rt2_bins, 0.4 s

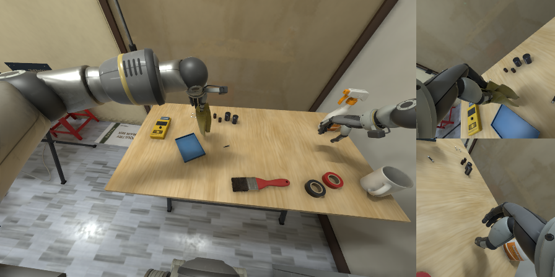R 670 -408 131, 0 0 -100, 86 51 0, 33, tips 12 17 104, 18 63 105, 4 62 106, -10 63 102, -23 65 92. L 707 72 201, 4 0 -100, -100 -8 -4, 0, tips 11 -31 105, 17 -43 106, 3 -43 105, -11 -38 102, -24 -40 91. Camera 279 8 526, 64 6 -76, 10 -99 0

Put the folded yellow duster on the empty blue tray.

0 128 128 128 128 128 128 150 128 128 128 128 128 128 128 128 128 128 128 128 128 128 128 141 179 126 129 128 187 255 128 128 128 128 128 128 128 128 128 128 128 128 128 128 128
